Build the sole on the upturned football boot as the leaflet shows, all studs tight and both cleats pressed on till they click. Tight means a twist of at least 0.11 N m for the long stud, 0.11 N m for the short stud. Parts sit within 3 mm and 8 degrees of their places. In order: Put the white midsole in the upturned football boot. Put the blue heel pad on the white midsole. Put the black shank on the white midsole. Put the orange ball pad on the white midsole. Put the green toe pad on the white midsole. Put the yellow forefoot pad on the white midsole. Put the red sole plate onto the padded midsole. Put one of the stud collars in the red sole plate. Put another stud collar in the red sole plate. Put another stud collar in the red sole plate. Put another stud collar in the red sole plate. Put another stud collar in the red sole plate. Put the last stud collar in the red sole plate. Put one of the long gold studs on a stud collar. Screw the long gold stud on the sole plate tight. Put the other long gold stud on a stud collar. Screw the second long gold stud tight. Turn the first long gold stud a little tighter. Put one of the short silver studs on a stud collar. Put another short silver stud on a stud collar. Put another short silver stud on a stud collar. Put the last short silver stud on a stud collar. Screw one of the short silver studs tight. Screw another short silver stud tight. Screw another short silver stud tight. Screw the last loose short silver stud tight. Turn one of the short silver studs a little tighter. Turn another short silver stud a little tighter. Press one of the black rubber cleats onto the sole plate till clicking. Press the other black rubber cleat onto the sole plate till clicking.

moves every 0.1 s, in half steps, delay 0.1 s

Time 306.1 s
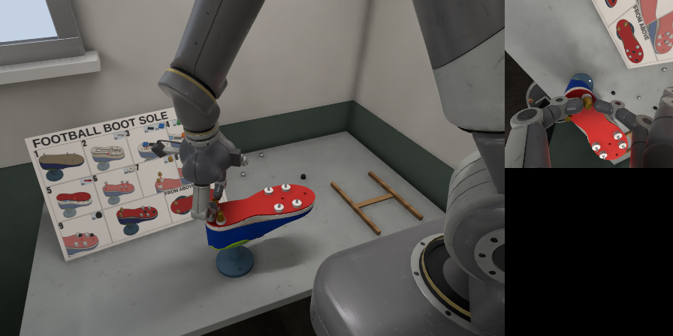C537 R481621380503599512524487596016t500479658i530625657m500518660r470625657e528477331

Rt500499500m500495500
Rt500502498m500496498
R501500501t500507495i500497503m500488493r500497503
Rt500514492i500493506m500481487r500493506
Rt500515491i500491508m500479486r500491508
Rt500516491i500492506m500478486r500492506
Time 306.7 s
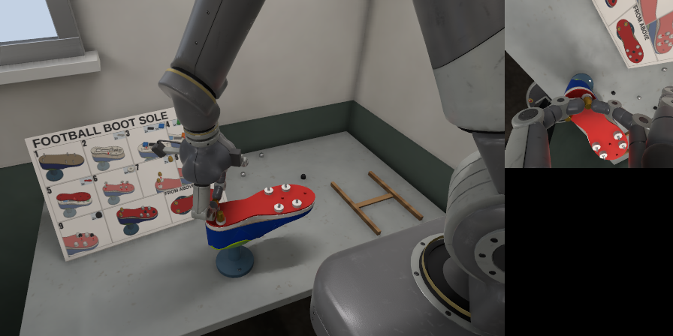C537 R481621380503599512524487596009t500481658i530622660m500513659r470622660e528477331

R500500500500502500500i500492506r500492506
R500500500500504500500i500493505r500493505
R500500500500510500500m500477486
R500500500500518500500
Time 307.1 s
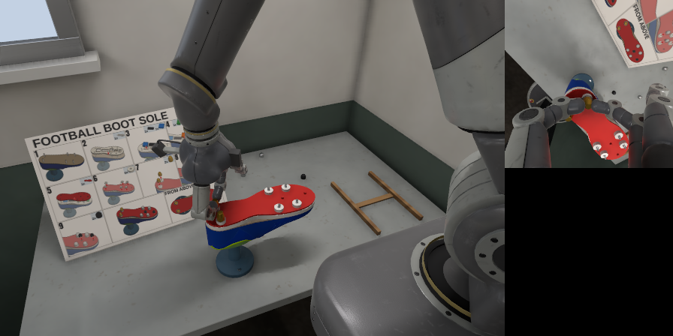C537 R481621380503599512525488596009t500482658i530608670m500514660r470608670e528477331

R500500500500526500500
R500500500501534499500
R500502500503538500500
R500502500501540501500
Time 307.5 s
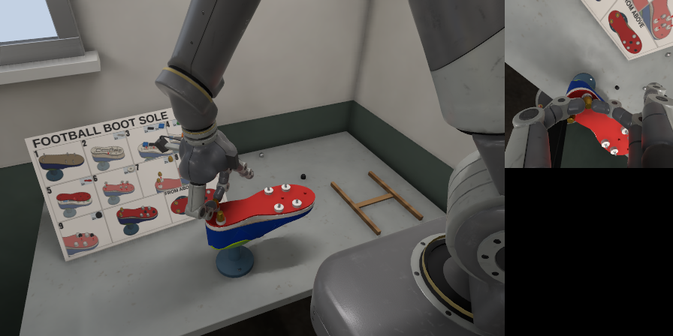C537 R481621380505599511540488591008t500482658i530606672m500513660r470606672e526477330

R500500500500538500500
R499502501500538500500
R500502500501538499500
R500500500501538499500
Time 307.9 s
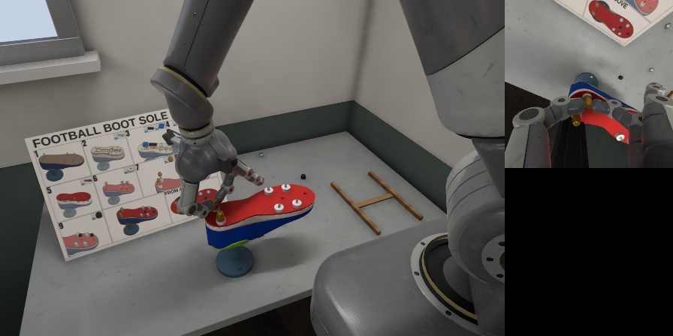C537 R481621380508599509567488573008t500482658i530606672m500513660r470606672e524478329

R500500500500540500500
R500500500500540500500
R500500500501538499500
R500502500501536499500
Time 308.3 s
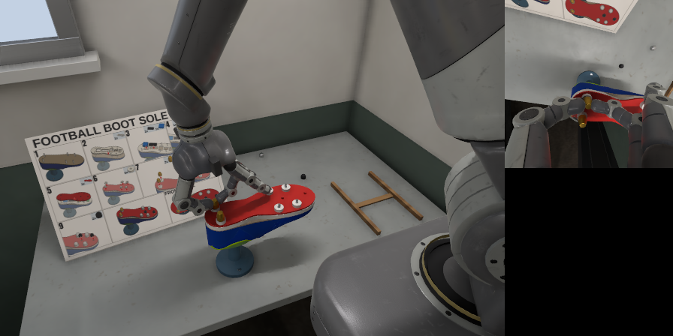C537 R481621380511599506586488550008t500482658i530606672m500513660r470606672e521479329

R500502500501528501500
R500502500500518500500
R500500500500500500500
hold
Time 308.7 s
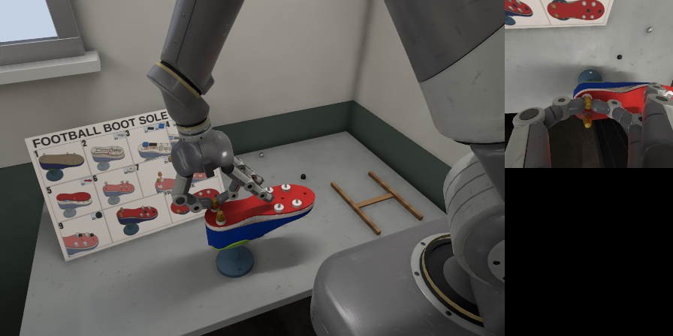C537 R481621380512599504594488531008t500482658i530606672m500513660r470606672e520480328

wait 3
Rt500514491m500478486
Rt500507496i500501499m500489494r500501499
Rt500499500i500501500m500499500r500501500
Rt500498500m500501500
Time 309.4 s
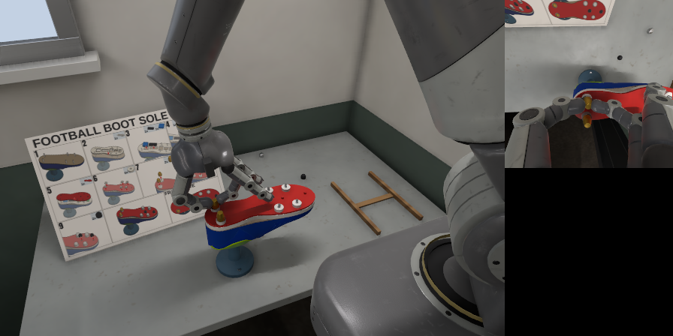C537 R481621380511599504593488534008t500482658i530606672m500513660r470606672e520480328

Rt500497500i500502499m500503500r500502499
Rt500496500m500504500
Rt500494500i500506496m500507500r500506496
Rt500496500i500511492r500511492
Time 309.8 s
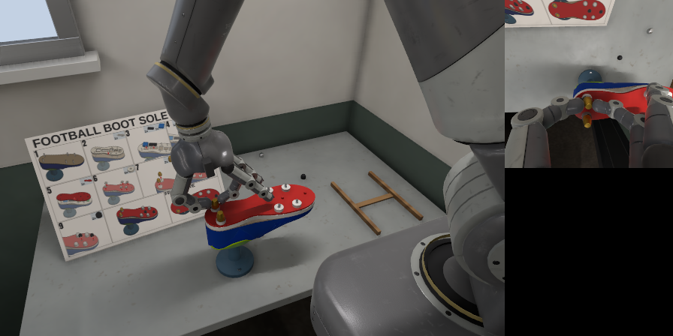C537 R481621380511599504593488534013t500480658i530606671m500516660r470606671e520480328

Rt500498500i500509493r500509493
Ri500509493m500501500r500509493
Ri500509492r500509492
Ri500508493r500508493
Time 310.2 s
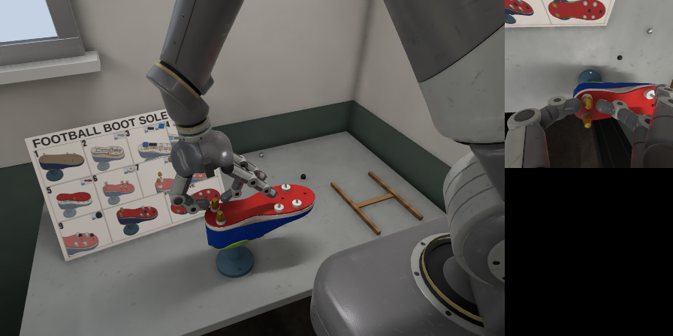C537 R481621379511599504593488534023t500476658i530616664m500522660r470616664e520480328

hold
hold
R505486509
R513472521
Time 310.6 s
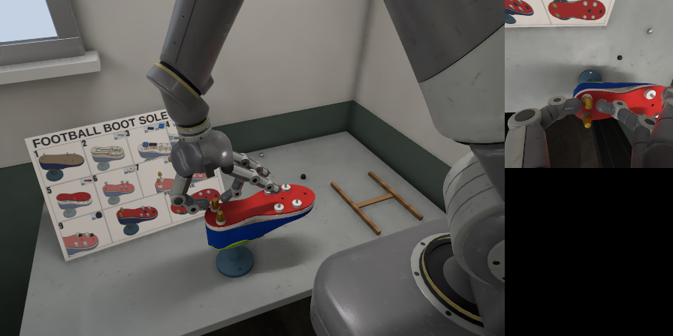C537 R481621379511599504593488534023t500476658i530624658m500522660r470624657e520480328

R530470545
R546478572
R558494588
R561510588500498500500
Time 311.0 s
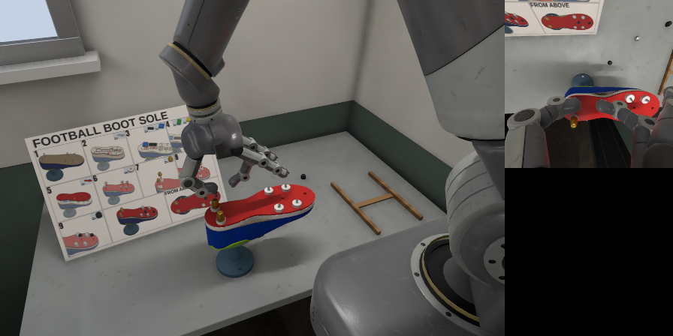C537 R487615389511599504593488534024t500475658i530624657m500522660r470624657e524478331

R557526584500488500500
R554540581500476503500
R551556578498458504500
R548568575498444507500
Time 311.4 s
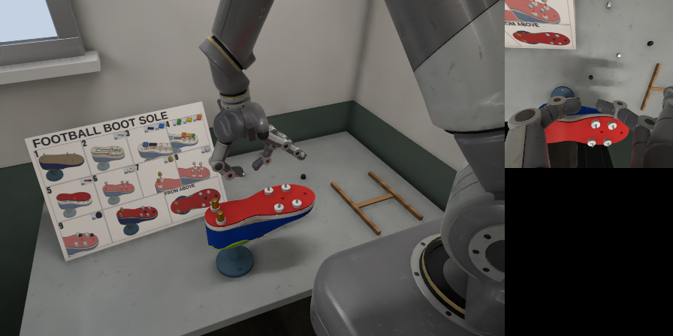C537 R498619405511599504591488540023t500475658i530624657m500522660r470624657e524482343

R545574567497438508500
R545576562495436507500
R542578556497436506500
R538578554497438506500
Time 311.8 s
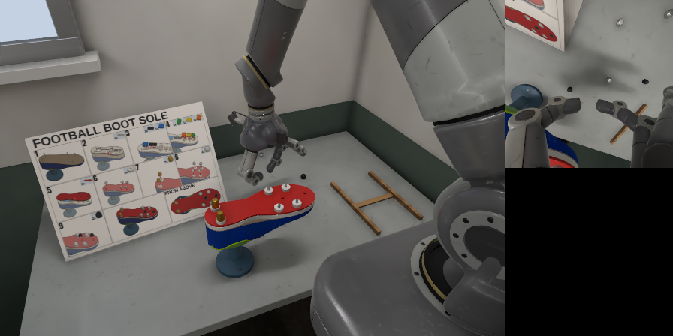C537 R508634421505600504567494574023t500476658i530624657m500522660r470624657e530491362

R533570548496444504500
R526560541496454504500
R517540528497470503500
R509522516500484503500
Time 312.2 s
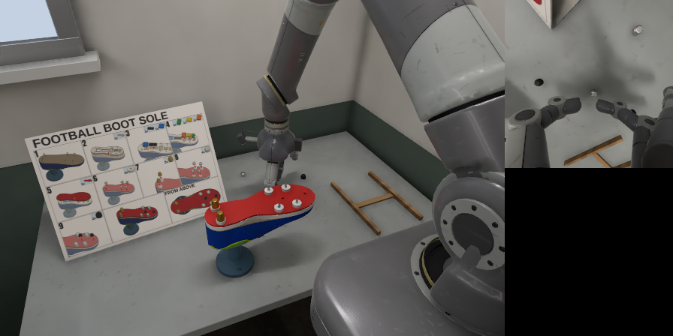C537 R517652434501600500524500597023t500476658i530624657m500522660r470624657e538503379

R503510506501492501500
hold
hold
hold
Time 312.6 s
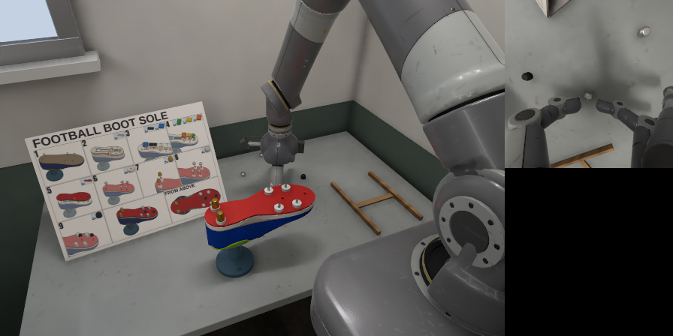C537 R518655436500600500516500599023t500476658i530624657m500522660r470624657e540506383

hold
R503510500
R504522502
R506530500
R506530500
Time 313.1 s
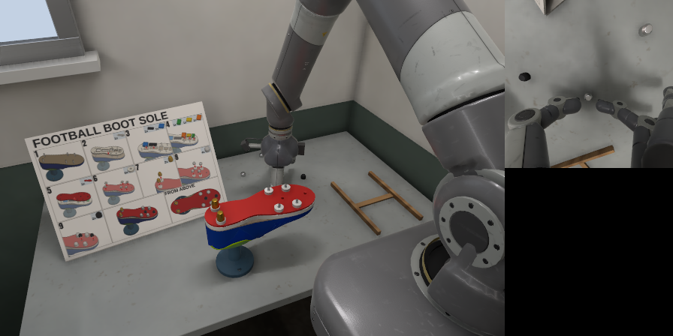C537 R518657436500600500516500599023t500476658i530624657m500522660r470624657e540507384

R503522500
R501516499
R501508499
hold
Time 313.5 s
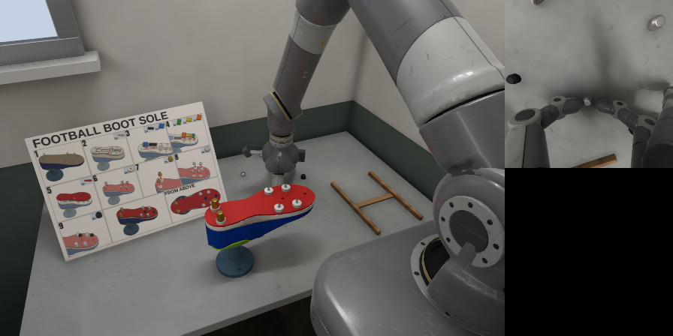C537 R519662436500600500516500599023t500476658i530624657m500522660r470624657e539511386

hold
hold
Rt500504500m500496500
Rt500505500m500495500
Rt500505500m500495500
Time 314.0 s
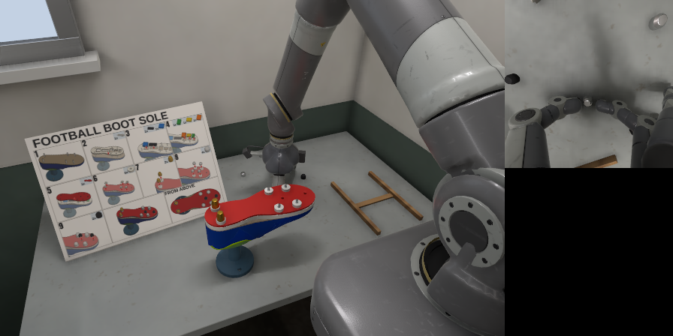C537 R519663436500600500516500599020t500477658i530624657m500520660r470624657e539511386

Rt500504500m500495500
Rt500503500m500495500
Rt500503500m500495500
Rt500504500m500495500
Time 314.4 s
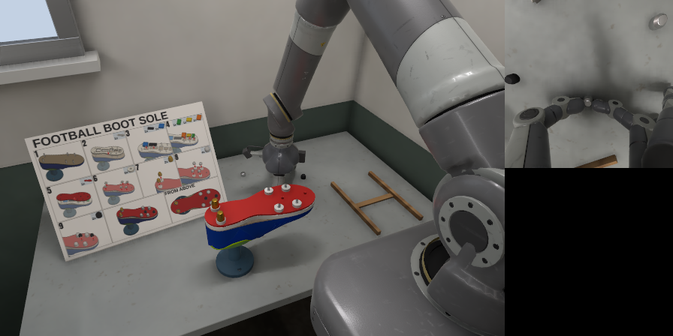C537 R519663436500600500516500599010t500481658i530624657m500514660r470624657e539511386

Rt500500499m500498499
Rt500502497i500496503m500495496r500496503
Ri500493506r500493506
Rt500504498i500493506m500494497r500493506
Rt500505498i500493506m500493497r500493506
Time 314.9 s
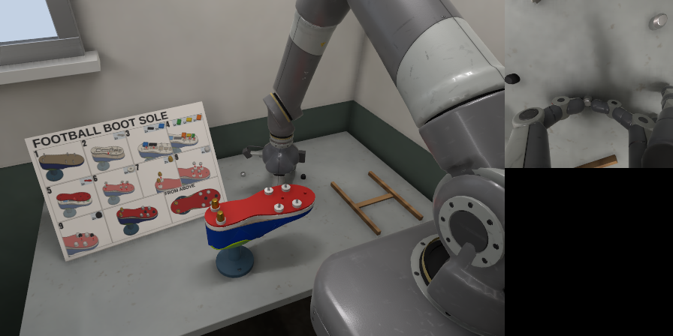C537 R519663436500600500516500599009t500481658i530621660m500513660r470621660e539511386

Ri500492506r500492506
Rt500506497i500492506m500492496r500492506
Ri500492505m500491496r500492505
R500498500i500492505r500492505
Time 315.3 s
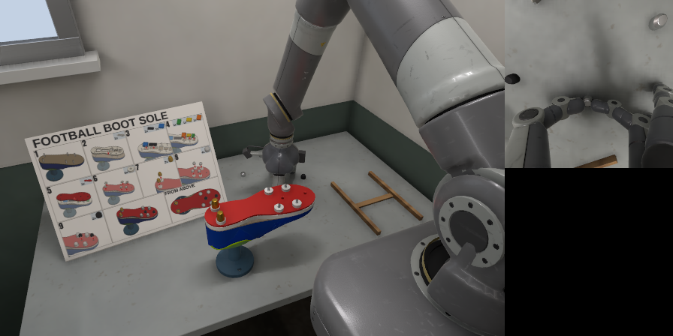C537 R519663436500600500516500599009t500481658i530612667m500513660r470612667e539511386

R499488499i500492505r500492505
R499474496499498499500i500492505r500492505
R499454490500492500500i500493504r500493504
R497440481500482500500
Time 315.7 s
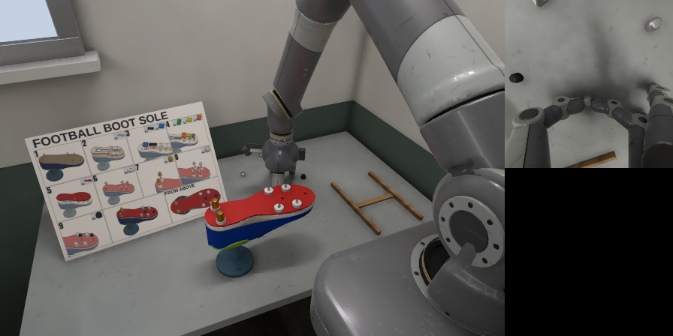C537 R519661436500600500516500599009t500481658i530605672m500513661r470605672e539509384

R494430473500464500500
R490428466499446499500i500498501r500497501
R489426461497440500500
R488428460497438500500
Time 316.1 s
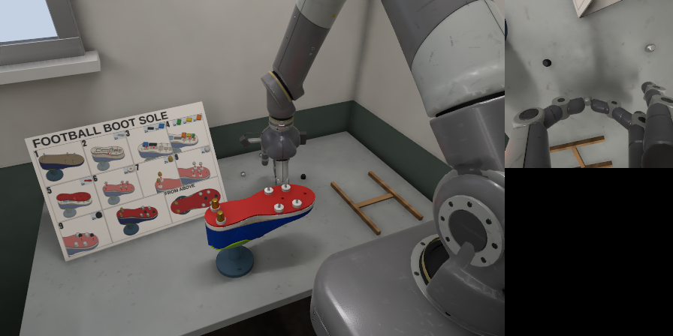C537 R518647431500600501495499600009t500481658i530599675m500513661r470600675e544497376

R491430460499438499500i500498500r500497501
R490432456499442499500
R489434448497456500500i500498501
R488436438497474500500
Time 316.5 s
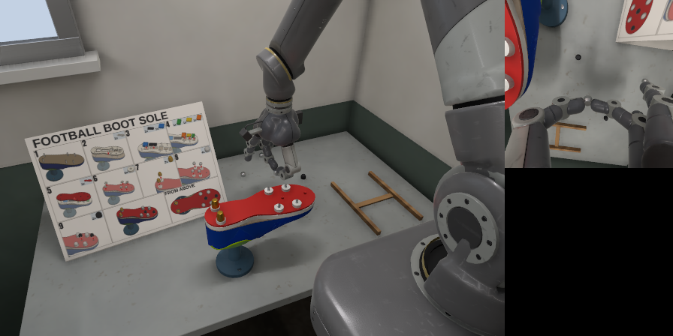C537 R515630421500600501446499584009t500481658i530597675m500513661r470595676e550486366

R485446427499488499500
R480460418
R483476424
R488488436
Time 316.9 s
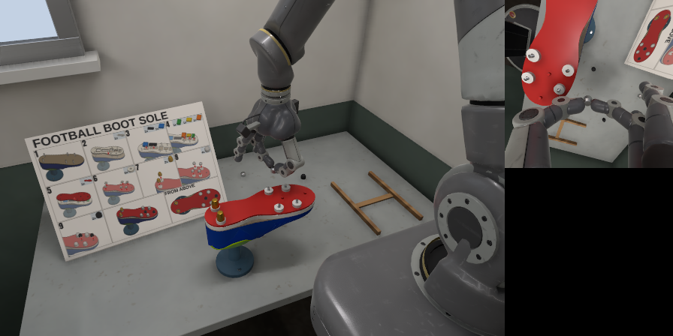C537 R512618405500600501435499576009t500481658i530596676m500513661r470595676e553476351

R492496456
R496498471
hold
R500500497499500501500
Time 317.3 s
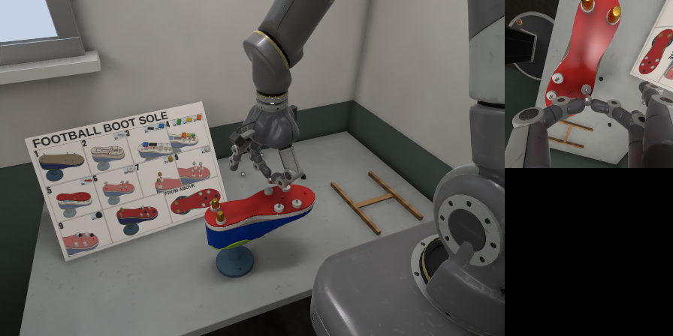C537 R510616395500600501436500576009t500481658i530596676m500513661r470595676e553473344

hold
hold
hold
hold
R497502497
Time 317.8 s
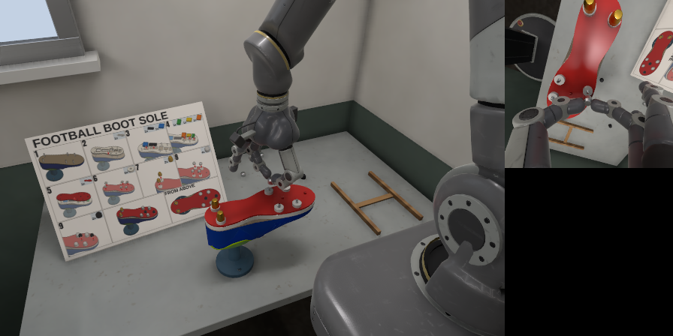C537 R510616394500600500436500576009t500481658i530596676m500513661r470595676e553473344

R497506494
R497506494
R497506497
R497508497
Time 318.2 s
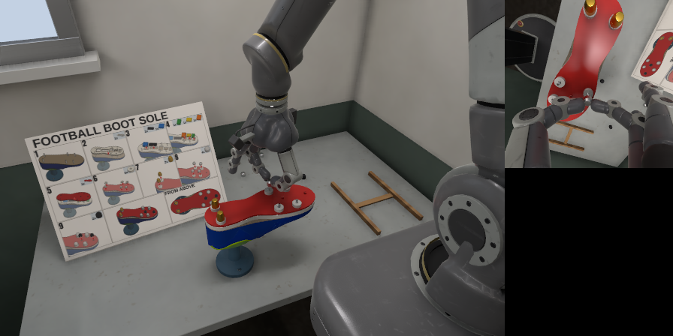C537 R510617393500600500436500576009t500481658i530596676m500513661r470595676e552473344

R500508497
R501508499
R500508500
R500500500
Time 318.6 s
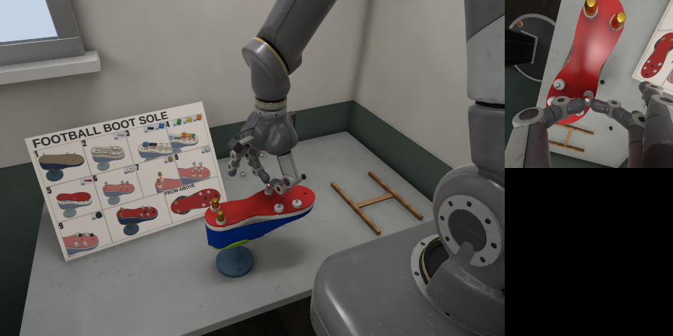C537 R510618393500600500436500576009t500481658i530596676m500513660r470595676e552474345

hold
hold
hold
hold
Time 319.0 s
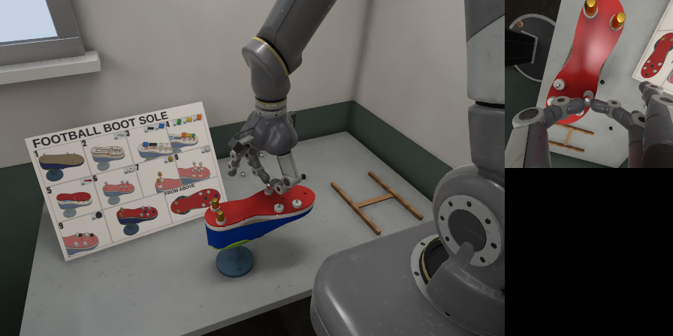C537 R510618393500600500436500576009t500481658i530596676m500513660r470595676e552474345

hold
R500500500
hold
R497502500
R499502501
R499502501
hold
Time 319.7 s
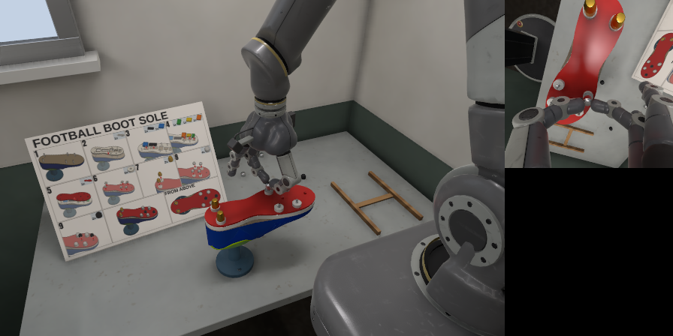C537 R509619393500600500436500577009t500481658i530596676m500513660r470595676e552474345

hold
R499500499
R500502497
hold
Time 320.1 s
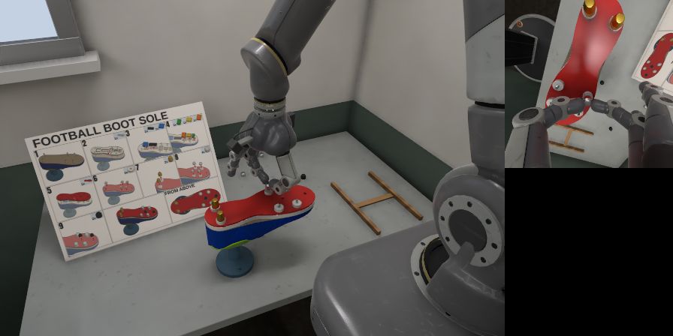C537 R509619393500600500436500577009t500481658i530596676m500513661r470595676e552474345

R501502499
R503502500
hold
R503502500
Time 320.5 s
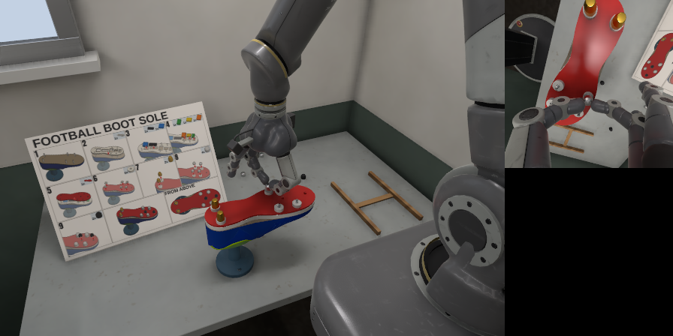C537 R509619392500600500436500576009t500481658i530596676m500513661r470595676e552474345

R501502501
hold
R500502500
hold
Rt500505498i500499500m500490494
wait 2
Rt500503499m500494497
Rt500501500m500499500
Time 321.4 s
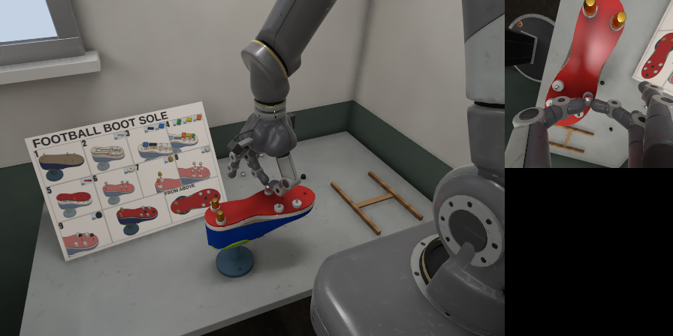C537 R509619393500600500436500577009t500482658i530595676m500513661r470595676e551474346

Rt500499500m500501500
Rt500497500m500503500
Rt500495500m500505500
Rt500493500i500508497m500509500r500507497
Rt500496500i500516491m500507500r500518490
Ri500517490m500504499r500520488
